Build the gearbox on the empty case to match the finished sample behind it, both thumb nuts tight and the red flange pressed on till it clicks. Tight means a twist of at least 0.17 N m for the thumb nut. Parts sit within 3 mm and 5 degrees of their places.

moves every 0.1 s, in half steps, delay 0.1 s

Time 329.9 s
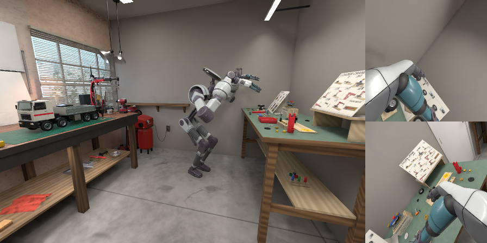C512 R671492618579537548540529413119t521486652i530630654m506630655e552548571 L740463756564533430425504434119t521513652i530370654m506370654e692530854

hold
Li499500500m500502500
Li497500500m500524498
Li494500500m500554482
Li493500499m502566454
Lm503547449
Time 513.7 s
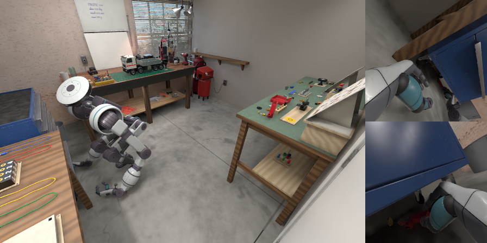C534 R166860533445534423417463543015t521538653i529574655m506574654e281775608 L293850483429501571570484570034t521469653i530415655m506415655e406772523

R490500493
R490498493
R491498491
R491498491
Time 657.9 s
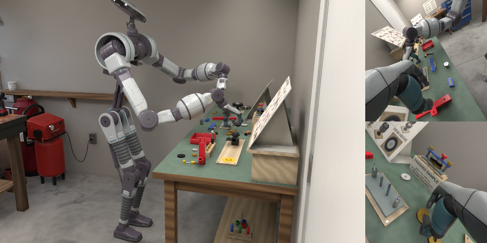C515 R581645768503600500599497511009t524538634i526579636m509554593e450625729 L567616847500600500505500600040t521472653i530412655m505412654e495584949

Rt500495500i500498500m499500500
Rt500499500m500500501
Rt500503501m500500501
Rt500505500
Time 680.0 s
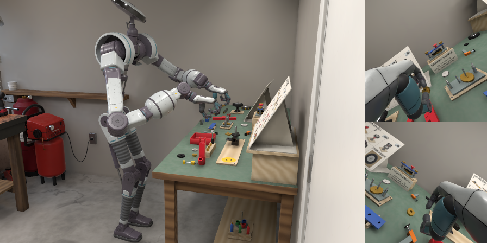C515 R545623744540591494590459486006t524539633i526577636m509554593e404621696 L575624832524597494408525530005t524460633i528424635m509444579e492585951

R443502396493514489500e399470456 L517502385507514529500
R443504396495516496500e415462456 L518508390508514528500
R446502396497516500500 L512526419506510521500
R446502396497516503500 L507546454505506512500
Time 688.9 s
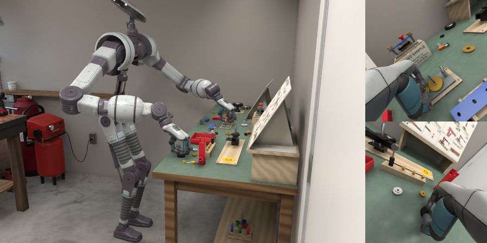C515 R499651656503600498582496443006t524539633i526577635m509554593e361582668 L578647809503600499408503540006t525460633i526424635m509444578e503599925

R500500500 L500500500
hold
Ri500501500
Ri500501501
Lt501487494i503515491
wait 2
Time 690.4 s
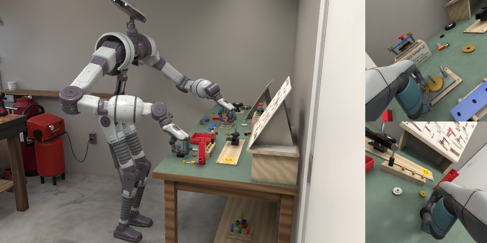C515 R499651656503600498582496443000t524542634i527572636m509554593e361582668 L578647809503600499408504540008t525462633i526423635m509444578e503599925

Rt502510495i502491495
Rm500500496 Lm500501505
Rt501511495i502490495m500500496 Lt499500500m500501507
Rt500508497i501493497m500500496 Lm500499509
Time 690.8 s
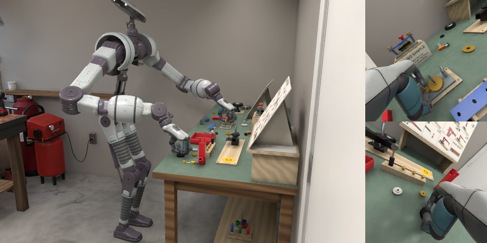C515 R499651656503600498582496443000t525543633i527571635m509554588e361582668 L578647809503600499408504540011t525464633i526419635m509445581e503599925

Rt500505498i501495498m500500496 Lm500500508
R500502500t500506498m500500496 Lm500500507
Rt500507497i501494497m500500496 Lm500501504
Rt500508496i501493496 Lm500500502
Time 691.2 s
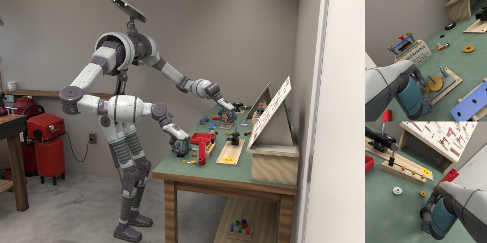C515 R499651656503600498582496443000t525543633i528571635m509554582e361582668 L578647809503600499408504540011t524464633i526419635m509445591e503599925

Rt500509496i501492496m500501498 Lm500500501
Rt501510495i502491495
R502482501t501511495i502490495m500502498 L500486500
R502454504498498499500 L500464500
R509420515494494495500t501509496i501491496 L501440498
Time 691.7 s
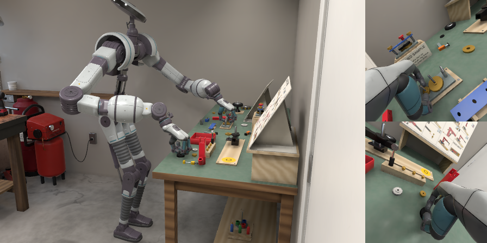C515 R499650656503600498582496443000t525543633i528571635m509555580e361581667 L578646809503600499408503540011t524464633i526419635m509446592e503599925

R515406533489490491500t500506497i500494497 L500430500i500501500
R526412557487486487500t500505497i500495497 L500420503499498494500t500497500i501504500
R535428578486486486500t500506497i500494497 L498412509496494486500t500499499i500502499e506478518
R543452592487486484500t500508496i501493496 L496404517492488478500t501495498i501505498m500500497e497478529
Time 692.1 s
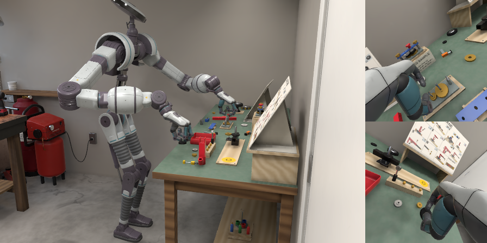C515 R503631664511599491585486450000t525543634i527571636m509556579e360577665 L578630809507600498408507539009t524463633i526421635m509445593e506594927

R550470600490486484500t501509496i502492496 L497398529492486472500t500499500i500501500m500500501e491478536
R552486604490484484500t501510495i502491495 L498402547493484474500t500500499i500502500m500500501e484476544
R550492606491484482500t501509496i502492496 L500412570495482478500t500496499i501505499m500500498e479468558
R550498606491486482500t501508497i501493497 L503432591497482487500t500501500i500500501m500500501e474460569
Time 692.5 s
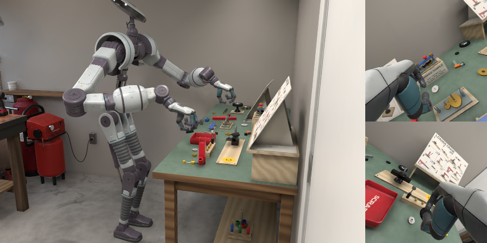C515 R512625681522596485587474459000t525543634i528571636m509556578e366587669 L578612815523597494408523530006t525461632i526423635m509446593e504590933

R550502606492486481500t501509496i501492496 L503456606499482494500t500501502i500498501m500500501e468452577
R552502607494484482500t500507496i500493496 L504476615499482494500e454448584
R553500606497484482500t500506497 L503488616497482487500e438446591
R552500604499484486500t500505497i501495497 L501498615496484483500e428442591
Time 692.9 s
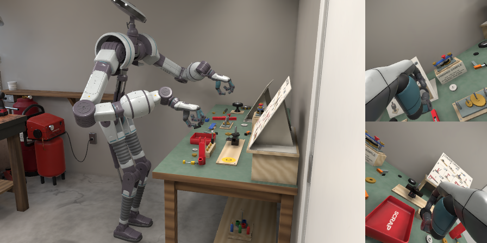C515 R523625703535592482587461470000t524543634i527571636m509556578e374603679 L579601835531595496407531518006t524461633i527423635m509446593e497581949

R550506603501486493500t501506497 L500504614497484482500e427436585
R554500601503486497500 L501502599498486483500
R556502603504484498500e572542541 L502504579497488487500
R557504601504484501500e580534538 L501506550498492493500
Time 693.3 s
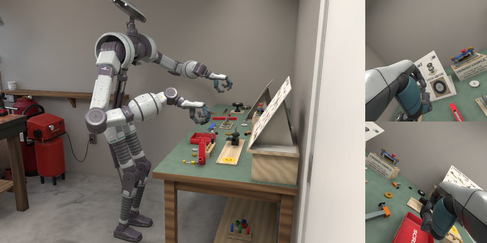C515 R534624725543589486587455479000t524543634i527571636m509556578e386615689 L579600858543590498410543507006t524461634i527423635m509446593e483568966

R557500601506486508500e595528536 L501500521
R557498601507486514500t500507497i501494497
R557498601506484518500t501508496i502493496
R558498602505484519500t501509496i502492496 L500502500500500500500
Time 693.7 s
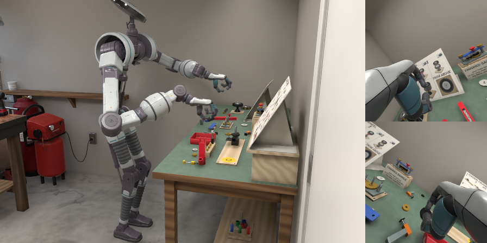C515 R545625746539592494591460486000t524543634i527571636m509556578e405622697 L580600864546589498411546503006t524461634i527423635m509446593e480563970

R558496602505486519500t501510495i501491495e618504548
R557500604503486521500t501511495i501490495e616498554
R558500602502486520500e615492558
R558500602502486520500
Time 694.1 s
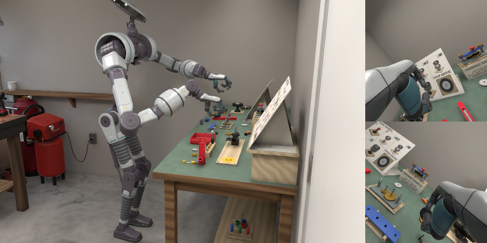C515 R557625767526596499596474495000t524543634i527571636m509556578e429623707 L580601864546589499411546503006t524461634i527423635m509446593e480564970

R558502602501486521500
R557504601499486520500
R555510597498486519500
R542524575497490516500
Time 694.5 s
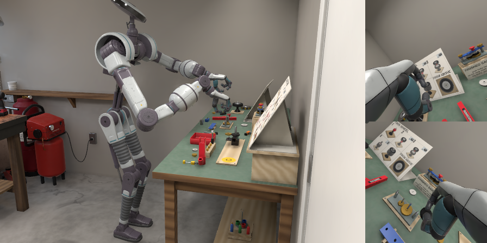C515 R568625788512599501599488505000t524543634i527571636m509556578e451620722 L580601864546589499411546503006t524461634i527423635m509446593e480564970

R526534547500494510500
R510530519502496504500
R502516504
hold
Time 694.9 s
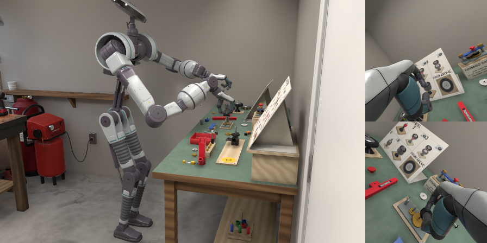C515 R574631800503600500599497511000t524543634i527571636m509556578e460619731 L580601864545589498411545503006t524461634i527423635m509446593e479563970

Rt501508496i501493496
Rt501506497i501495498
hold
hold
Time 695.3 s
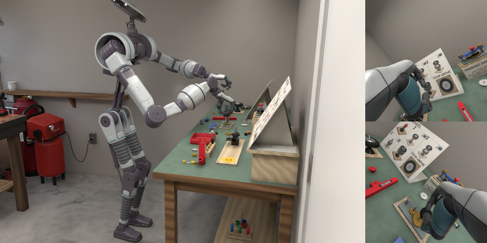C515 R574631800503600501599497511000t524543634i527571636m509556578e460619731 L580601864546589498411546503006t524461634i527423635m509446593e479563970

L502500501
hold
hold
L500502500
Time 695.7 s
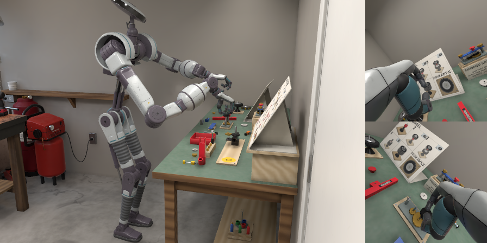C515 R574631800504600501599496511000t524543634i527571636m509556578e460619731 L580601864546589498411546503006t524461634i527423635m509446593e479563970

R502502501
R504504501
R504504501
R503506500
R501508498
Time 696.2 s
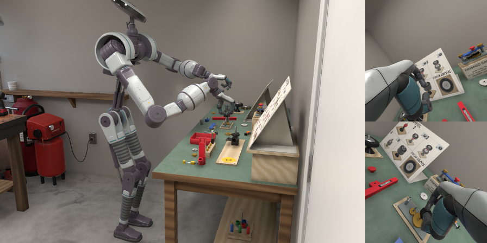C515 R575632800503600501599496511000t524543634i527571636m509556578e460619731 L580601864546589498411546503006t524461634i527423635m509446593e479563970

R500508500
R500506500
R500508500
R500508500
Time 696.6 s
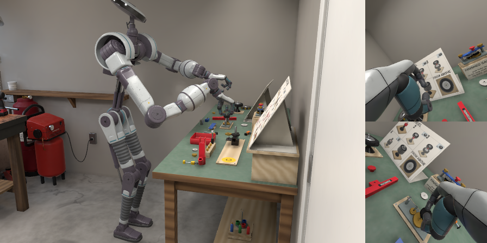C515 R575633800504600501599496511000t524543634i527571636m509556578e460619731 L580601864546589498411546503006t524461634i527423635m509446593e479563970

R500508500
R500508500
R500510500
R500512500e499498494
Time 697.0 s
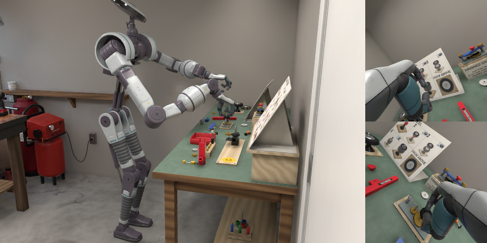C515 R575635800503600501599496511000t524543634i527571636m509556578e459620731 L580601864546589498411546503006t524461634i527423635m509446593e479563970

R500512500
R500512500
R498512499
R500512500
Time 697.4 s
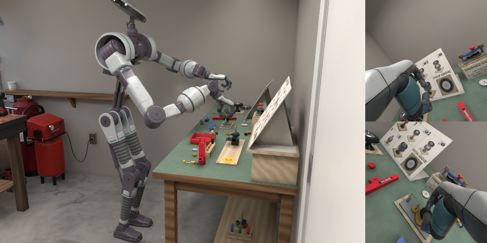C515 R575638800504600501599496511000t524543634i527571636m509556578e459620731 L580601864546589498411546503006t524461634i527423635m509446593e479563970

R500512500
R500514500
R500514500
R500512500
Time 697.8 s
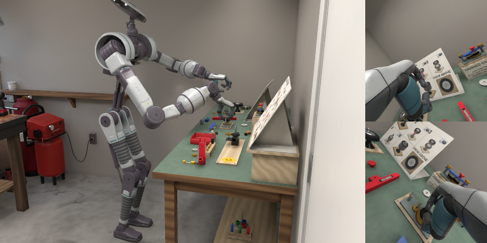C515 R575640800503600501599496511000t524543634i527571636m509556578e457621731 L580601864546589498411546503006t524461634i527423635m509446593e479563970

R500512500
R498512499
R498512499
R500510500
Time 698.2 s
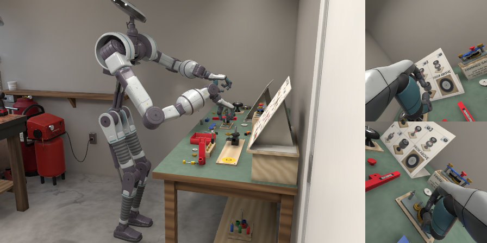C515 R575643800503600501599496511000t524543634i527571636m509556578e457621731 L580601864546589498411546503006t524461634i527423635m509446593e479563970

R500510500i501494497
R500512500t501507497i501493496
R500510500499500502500t501508497
R500500500500500500500t502510496i502491496
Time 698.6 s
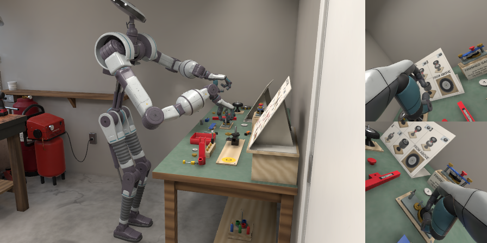C515 R575643800504600501599496511001t524543633i527571635m509556578e456621731 L580601864546589498411546503006t524461634i527423635m509446593e479563970

hold
hold
Ri501491495
hold
